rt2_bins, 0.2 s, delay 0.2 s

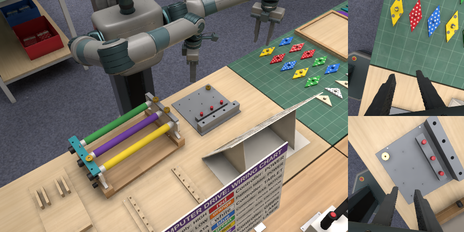R 387 134 1014, 0 -1 -100, 82 -57 0, 35. L 397 499 1059, 0 0 -100, 87 50 0, 45. Base. Camera 1224 -378 1902, -58 28 -76, 49 87 -6

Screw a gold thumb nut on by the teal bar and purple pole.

0 122 151 112 128 128 145 185 128 128 128 128 128 128 165 128 128 128
